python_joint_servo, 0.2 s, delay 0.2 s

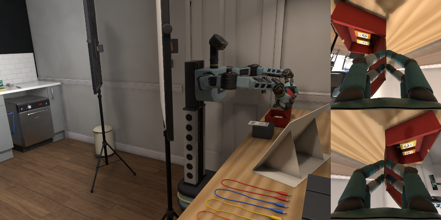R joints 102 43 -106 93 120 -42 -118, 567 -57 975, 25 64 -72, -91 40 4, 0, tips 18 -7 130, 19 5 130, -19 6 129, -19 -6 129. L joints 95 59 -97 85 -52 59 36, 573 208 976, 22 -66 -72, 94 35 -3, 0, tips 18 5 130, 19 -7 130, -19 -7 131, -19 5 130. Torso joints 651. Base. Camera 710 -1806 1392, -50 83 -25, 86 51 -4
right.servo_j([1.780, 0.755, -1.858, 1.625, 2.090, -0.726, -2.066])
right.gripper.move(0.000)
right.move_thumb(0.018, -0.007, 0.130)
right.move_index(0.019, 0.005, 0.130)
right.move_middle(-0.019, 0.006, 0.129)
right.move_ring(-0.019, -0.006, 0.129)
left.servo_j([1.654, 1.035, -1.694, 1.482, -0.906, 1.025, 0.624])
left.gripper.move(0.000)
left.move_thumb(0.018, 0.005, 0.130)
left.move_index(0.019, -0.007, 0.130)
left.move_middle(-0.019, -0.007, 0.131)
left.move_ring(-0.019, 0.005, 0.130)
torso.move(0.651)
base.move(0.000, 0.000, 0.000)

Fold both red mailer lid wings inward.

right.servo_j([2.044, 0.710, -2.141, 1.859, 1.670, -0.506, -1.269])
right.move_thumb(0.018, 0.017, 0.115)
right.move_index(0.019, -0.031, 0.101)
right.move_middle(-0.019, -0.025, 0.106)
right.move_ring(-0.019, 0.025, 0.105)
left.servo_j([1.784, 1.158, -1.833, 1.785, -1.200, 0.775, 1.163])
left.move_thumb(0.018, -0.019, 0.115)
left.move_index(0.019, 0.029, 0.102)
left.move_middle(-0.019, 0.030, 0.101)
left.move_ring(-0.019, -0.029, 0.102)
